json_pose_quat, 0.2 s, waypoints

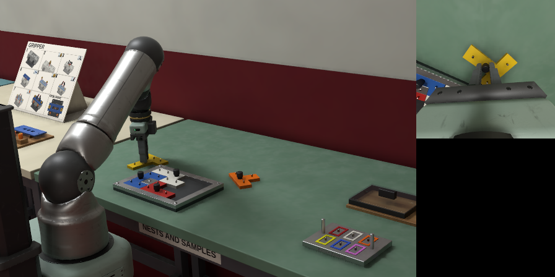R 548 356 26, 0 0 -100, 80 61 0, 17. Camera -665 -1121 695, 68 67 -31, 69 -72 -6
{"arm": {"position": [0.548, 0.356, 0.026], "rotation": [0.001, 0.444, 0.896, 0.000], "gripper": 0.017}}

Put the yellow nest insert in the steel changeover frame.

{"arm": {"rotation": [0.001, 0.440, 0.898, 0.000], "gripper": 0.000}}
